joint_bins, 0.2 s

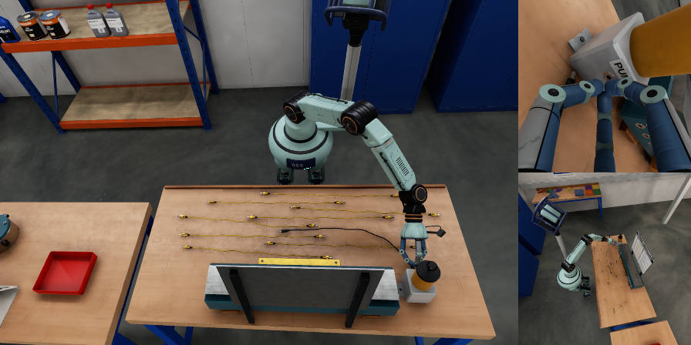R joints -41 52 75 84 -37 -1, 650 401 69, 84 -1 -54, 26 -87 42, 3, tips 0 -10 145, 8 4 144, -8 4 144. Torso joints 280. Base. Camera 1204 -18 1310, -62 -11 -78, -6 99 -10

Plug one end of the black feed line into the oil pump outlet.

128 128 128 128 128 128 13 128 128 129 130 129 129 127 128 129 128 128 128 128
